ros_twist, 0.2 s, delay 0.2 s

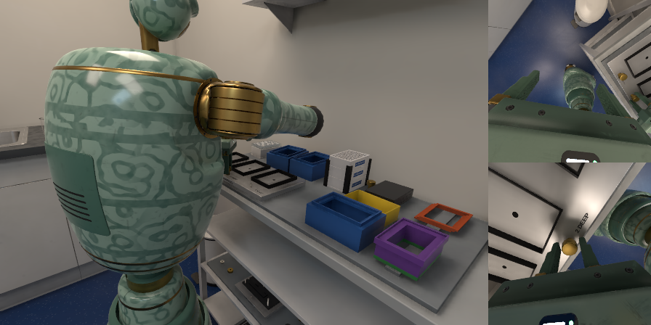R 381 6 56, 1 1 -100, -93 -36 -1, 36. L 380 346 218, 0 0 -100, 29 -96 0, 110. Base. Camera -361 -533 400, 80 50 -33, 53 -85 1

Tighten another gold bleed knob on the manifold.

right_twist: {linear: {x: 0.002, y: 0.001, z: 0.002}, angular: {x: 0.00, y: 0.00, z: 0.03}}
right_gripper: {position: 0.013}
left_twist: {linear: {x: 0.000, y: 0.000, z: 0.000}, angular: {x: 0.00, y: 0.00, z: 0.00}}
left_gripper: {position: 0.110}
cmd_vel: {linear: {x: 0.000, y: 0.000}, angular: {z: 0.00}}
